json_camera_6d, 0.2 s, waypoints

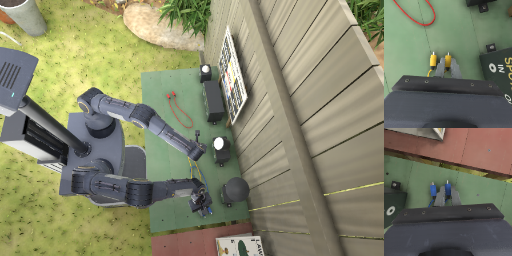R 58 443 1218, 17 76 63, -90 38 -21, 14. L 27 93 1366, 5 -12 99, 98 19 -2, 14. Base. Camera 1315, 5 -39 -92
{"right": {"position": [0.058, 0.443, 1.218], "rotation": [0.398, 0.534, -0.746, -0.901, 0.381, -0.208], "gripper": 0.014}, "left": {"position": [0.027, 0.093, 1.366], "rotation": [0.182, -0.975, -0.129, 0.982, 0.186, -0.022], "gripper": 0.014}, "base": [0.000, 0.000, 0.000]}

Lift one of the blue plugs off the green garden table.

{"right": {"position": [0.057, 0.431, 1.194], "rotation": [0.405, 0.532, -0.744, -0.897, 0.387, -0.213], "gripper": 0.000}, "left": {"position": [0.026, 0.084, 1.341], "rotation": [0.187, -0.974, -0.124, 0.981, 0.192, -0.030], "gripper": 0.000}, "base": [0.000, 0.000, 0.000]}
